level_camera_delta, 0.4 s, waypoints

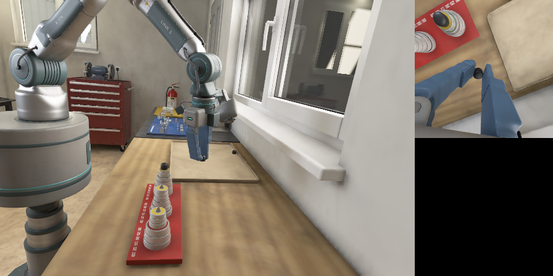R 5 230 629, 6 100 8, 56 -10 82, 18. Base. Camera 1156, 2 27 96, 100 -9 0

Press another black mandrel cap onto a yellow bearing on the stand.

R449492434501448500482 B500500500
